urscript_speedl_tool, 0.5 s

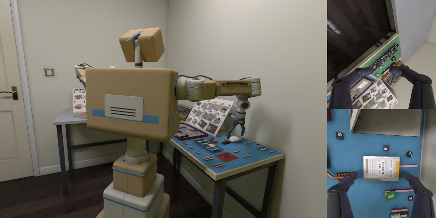R 513 357 986, 1 98 19, 92 -8 38, 111, tips 0 -64 146, 0 63 147. L -271 187 1309, 36 77 54, -5 -56 83, 32, tips 0 25 130, 0 -24 130. Base. Camera 400, 1 19 98, 100 -4 0

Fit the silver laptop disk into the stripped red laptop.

speedl(in_tool([0.003, -0.003, 0.039, -0.01, 0.00, -0.03]), a=5) # right
rq_move(32) # right
set_thumb([0.000, 0.000, 0.000]) # right
set_index([0.000, 0.000, 0.000]) # right
speedl(in_tool([0.000, 0.000, 0.000, 0.00, 0.00, 0.00]), a=5) # left
rq_move(190) # left
set_thumb([0.000, 0.000, 0.000]) # left
set_index([0.000, 0.000, 0.000]) # left
set_base([0.000, 0.000, 0.000])
